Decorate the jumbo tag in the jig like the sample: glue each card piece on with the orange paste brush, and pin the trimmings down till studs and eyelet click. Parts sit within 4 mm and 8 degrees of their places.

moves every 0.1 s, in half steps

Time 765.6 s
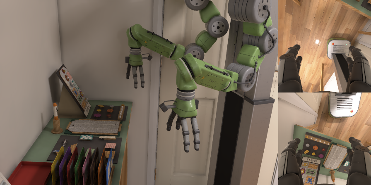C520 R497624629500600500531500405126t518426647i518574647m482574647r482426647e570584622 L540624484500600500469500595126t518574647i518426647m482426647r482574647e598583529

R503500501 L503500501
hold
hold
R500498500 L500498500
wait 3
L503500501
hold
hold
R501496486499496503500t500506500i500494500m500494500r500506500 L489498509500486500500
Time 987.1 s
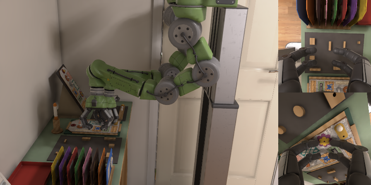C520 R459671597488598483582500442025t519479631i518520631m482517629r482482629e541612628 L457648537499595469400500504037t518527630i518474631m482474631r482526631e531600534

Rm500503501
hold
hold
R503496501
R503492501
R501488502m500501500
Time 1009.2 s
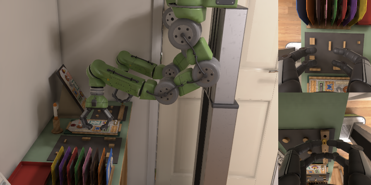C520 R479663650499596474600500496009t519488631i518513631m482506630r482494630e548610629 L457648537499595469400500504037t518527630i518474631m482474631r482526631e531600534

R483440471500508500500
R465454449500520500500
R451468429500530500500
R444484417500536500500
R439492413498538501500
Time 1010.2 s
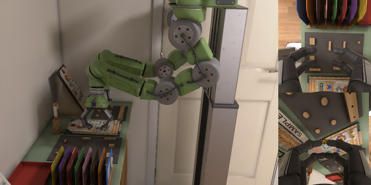C520 R448655613487597478585500447009t519487631i518512631m482506630r482494630e534606629 L457648537499595469400500504037t518527630i518474631m482474631r482526631e531600534

R410498428499528503500
R409500429498528501500
R410502430499526503500
R414510435499526503500
R422520439499526503500
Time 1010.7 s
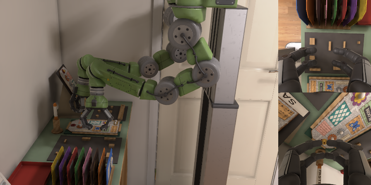C520 R425657595482597482570499428009t519487631i518512631m482506630r482494630e514602623 L457648537499595469400500504037t518527630i518474631m482474631r482526631e531600534

R438534455499520503500
R455546468499514503500
R477548486
R491542493
R500524500
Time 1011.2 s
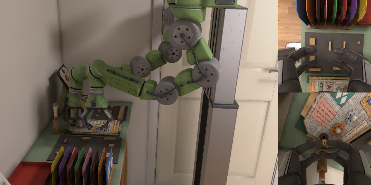C520 R417668589481597483564499423009t519487631i518512631m482506630r482494630e504601618 L457648537499595469400500504037t518527630i518474631m482474631r482526631e531600534

R501508502
hold
hold
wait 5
R504500502
R504502502
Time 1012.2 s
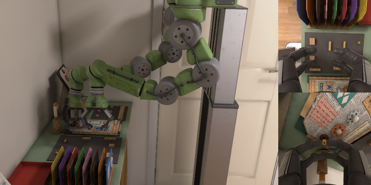C520 R417668589480596483564500423009t519487631i518512631m482506630r482494630e504602618 L457648537499595469400500504037t518527630i518474631m482474631r482526631e531600534

R502502503
R502502503
R502504503
R504504502
R503502501
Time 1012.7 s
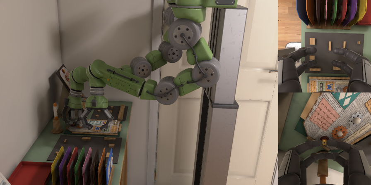C520 R417669590480596483564500423009t519487631i518512631m482506630r482494630e504602619 L457648537499595469400500504037t518527630i518474631m482474631r482526631e531600534

R504502500
R503504501
R503504501
R503506501t500505496i500493497
R503508501
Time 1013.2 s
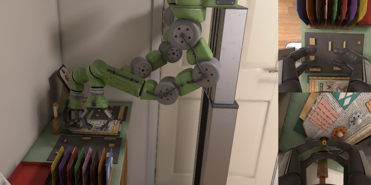C520 R417670590480596483564500423009t519488631i518513631m482506630r482494630e504602619 L457648537499595469400500504037t518527630i518474631m482474631r482526631e531600534

R503498501
hold
hold
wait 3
R503496501t500503499i500496499m500498499r500502499
Rt500500499i500499500m500499500r500501500
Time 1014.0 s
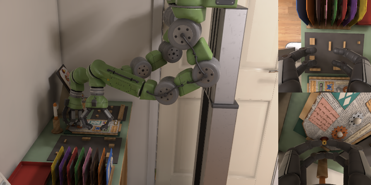C520 R417670590480596483564500423009t519487631i518512631m482506630r482494630e505602619 L457648537499595469400500504037t518527630i518474631m482474631r482526631e531600534

Rt500499500i500501500m500501500r500499500
R503494501t500498500i500502500m500502500r500498500
R501482502t500497500i500503499m500502499r500498499
R503470501t500498500m500505500r500495500
R510464506t500494500i500507500m500511501r500489501
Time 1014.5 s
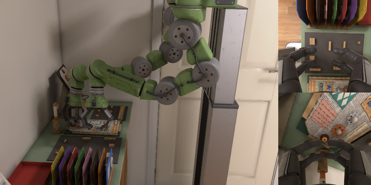C520 R417666590480596483564500423015t519484630i518515630m482510630r482490630e505602619 L457648537499595469400500504037t518527630i518474631m482474631r482526631e531600534

R523466512502500499500t500489500i500512500m500515501r500484501
R544466523502500496500t500485501i500516500m500518500r500482500
R563464532504500495500t500485505i500518507m500519505r500481505
R582462540504500495500t500486511i500518515m500519512r500481512
R591458543504500495500t500488513i500510513m500511512r500489512
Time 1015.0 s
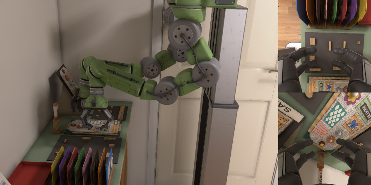C520 R429658596481597485563501423057t519465636i518537638m482535636r482465636e516603622 L457648537499595469400500504037t518527630i518474631m482474631r482526631e531600534

R595458546505500492500t500493509i500506507m500508509r500492509
R593458547505500492500
R591460548505500492500
R589462547505500492500
R580464541505500492500t500499500
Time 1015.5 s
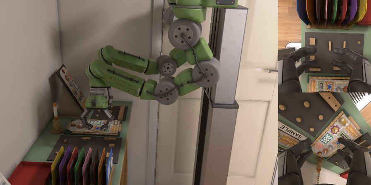C520 R455646609485598489563501423070t519458645i518543645m482543645r482457645e537602627 L457648537499595469400500504037t518527630i518474631m482474631r482526631e531600534

R569468533503500493500
R554474528503500493500
R540482520
R523490512
hold
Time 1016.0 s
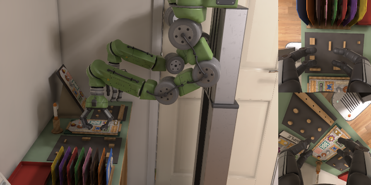C520 R465641615488599491563500423070t519457646i518543645m482543645r482457645e547599629 L457648537499595469400500504037t518527630i518474631m482474631r482526631e531600534

hold
hold
hold
hold
hold
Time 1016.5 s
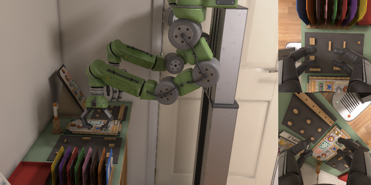C520 R465641615489599491563500423070t519457646i518543645m482543645r482457645e547599629 L457648537499595469400500504037t518527630i518474631m482474631r482526631e531600534

hold
hold
hold
hold
hold
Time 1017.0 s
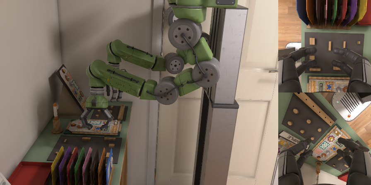C520 R465641615489599491563500423070t519457646i518543645m482543645r482457645e546599629 L457648537499595469400500504037t518527630i518474631m482474631r482526631e531600534

done
